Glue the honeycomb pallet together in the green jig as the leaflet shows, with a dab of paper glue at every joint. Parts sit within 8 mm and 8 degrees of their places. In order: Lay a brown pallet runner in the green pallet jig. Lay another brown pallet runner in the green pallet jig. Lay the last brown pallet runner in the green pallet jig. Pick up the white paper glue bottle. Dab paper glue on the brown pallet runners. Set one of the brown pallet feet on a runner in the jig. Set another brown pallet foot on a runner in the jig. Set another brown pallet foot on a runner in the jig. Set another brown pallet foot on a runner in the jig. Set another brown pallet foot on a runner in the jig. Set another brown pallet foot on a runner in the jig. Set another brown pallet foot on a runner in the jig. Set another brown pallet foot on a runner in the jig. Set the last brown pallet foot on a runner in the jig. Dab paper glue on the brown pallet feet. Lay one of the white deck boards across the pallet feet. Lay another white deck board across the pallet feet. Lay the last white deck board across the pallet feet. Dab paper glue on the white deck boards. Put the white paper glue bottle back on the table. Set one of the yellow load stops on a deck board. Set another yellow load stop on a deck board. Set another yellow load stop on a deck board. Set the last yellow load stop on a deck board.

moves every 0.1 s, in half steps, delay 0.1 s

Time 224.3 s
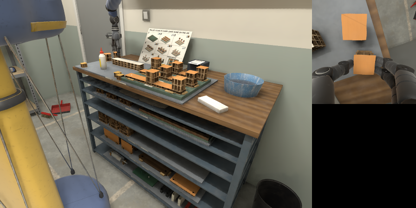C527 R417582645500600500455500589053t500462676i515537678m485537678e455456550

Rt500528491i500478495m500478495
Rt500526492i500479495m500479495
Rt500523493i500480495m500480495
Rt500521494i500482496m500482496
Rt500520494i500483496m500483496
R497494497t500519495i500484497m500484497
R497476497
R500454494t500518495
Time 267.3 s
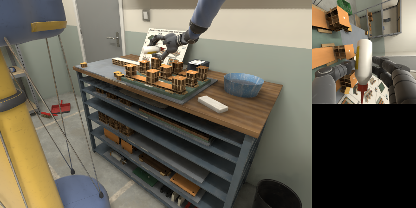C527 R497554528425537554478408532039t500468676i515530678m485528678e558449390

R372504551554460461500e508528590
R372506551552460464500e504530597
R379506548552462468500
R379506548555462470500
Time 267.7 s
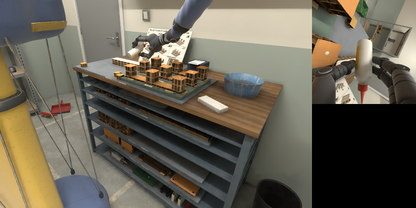C527 R471556539420539546452413489039t500468676i515530678m485528678e560455409

R377508547555462470500
R377506547555462471500e487528613
R379504548554462474500
R379504548554460474500
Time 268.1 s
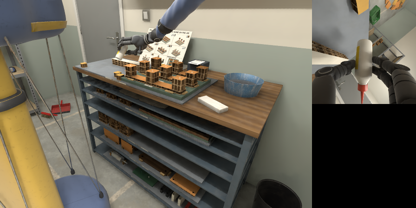C527 R446559549416539538445438444039t500468676i515530678m485528678e558461431

R378510546554460474500
R381518547555462476500e462522625
R392540543549466478500
R409560536542472481500
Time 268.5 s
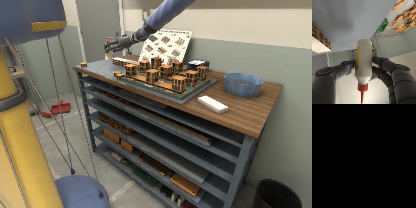C527 R421562559413541529459476412039t500468676i515530678m485529678e551467456

R442564521525482488500
R475550508511492496500
R497526499
hold
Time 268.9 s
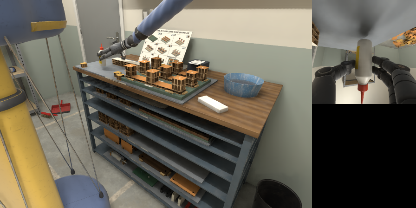C527 R408574564413543524472498404039t500468676i515530678m485528678e543474472

hold
hold
R496498500
hold
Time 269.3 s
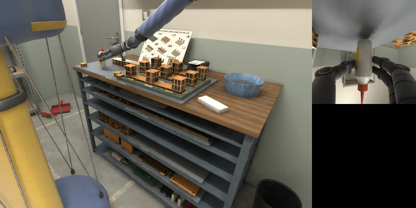C527 R408575564413543525472498404039t500468676i515530678m485529678e543474473

R499504498501500497500
R502516499500500496500
R500522500e494504511
R497520499499500498500
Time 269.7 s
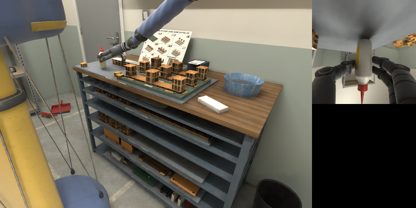C527 R408577564414544525472499404039t500468676i515530678m485528678e543475473

R497510499
R499504498
hold
hold
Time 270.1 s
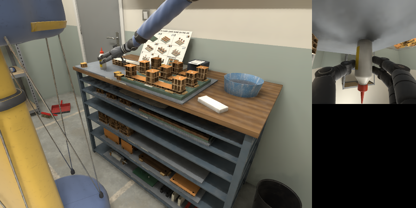C527 R408580564414545524472499404039t500468676i515530678m485529678e542475474

R497498499
hold
hold
hold
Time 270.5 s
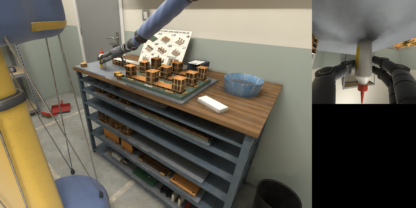C527 R408579564414545524472499404039t500468676i515530678m485529678e542475475

R497496499
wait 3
R497498499t500511497i500491498m500491498
R499502498t500503499i500497499m500497499
R501502497t500499500i500501500m500501500
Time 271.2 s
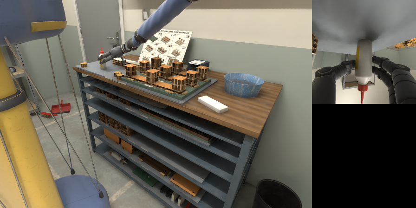C527 R408579565414545524472499404039t500468676i515530678m485529678e542475474

R501502497t500498500i500502500m500502500
Rt500497500i500503500m500503500
Rt500496500i500505500m500505500
Rt500487500i500513500m500514500
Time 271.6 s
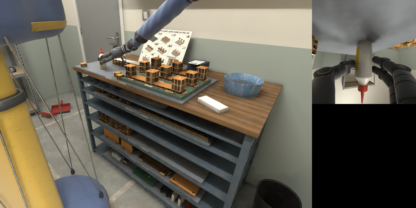C527 R408580564414545524472499404045t500464676i515532678m485532678e542475474

Ri500513500m500514500
hold
Ri500505500
hold
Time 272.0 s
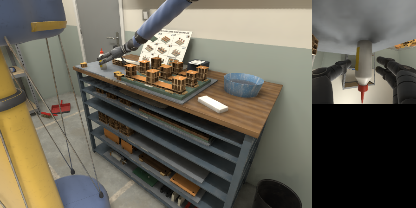C527 R408580564414545524472499404070t500453676i515545678m485545678e542475474

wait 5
R501494497
R515484494
R532470489
R548450485499502496500
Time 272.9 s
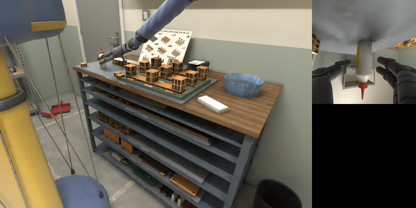C527 R411578564414545525472499404072t500452676i515546678m485546678e543475473

R554438489494502490500t500501500i500499500m500499500
R556448512486508469500t500505500i500496500m500496500e522444478
R555468534475514448500t500501500i500499500m500499500e504442520
R552482544469516437500t500507500i500495500m500495500
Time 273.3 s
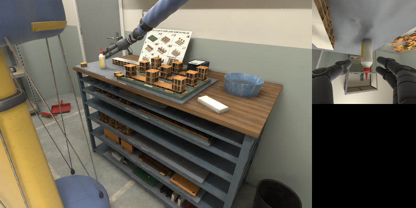C527 R423569564423558525467497406068t500454676i515544678m485544678e548465466

R553490548467518433500t500500501i500500499m500501500
R553498546466518432500t500499500i500501500m500501500
R552500544469516433500t500497500i500501500m500501500
R551498542470516436500e415446637
